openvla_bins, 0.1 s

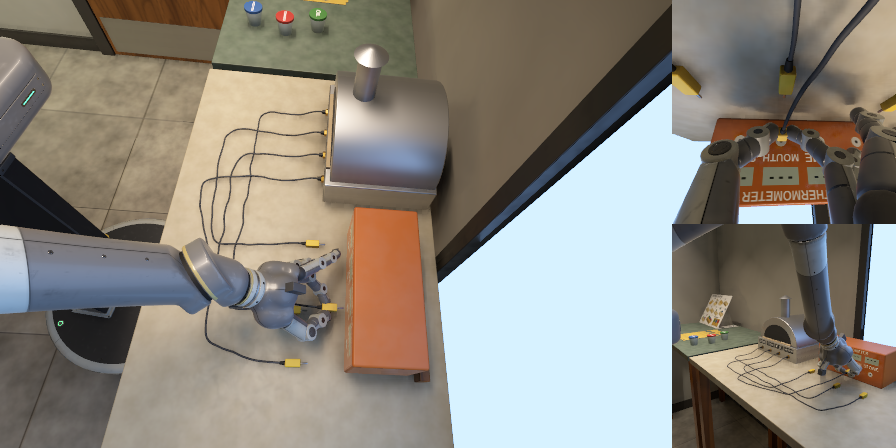R -28 161 693, 60 32 73, -1 -91 41, 6, tips 0 -18 175, 30 95 176, 0 11 177, -30 103 174. Camera 738, 9 -45 -89

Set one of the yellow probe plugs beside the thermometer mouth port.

129 128 128 128 128 128 0 128 128 128 128 128 128 128 128 128 128 128 128
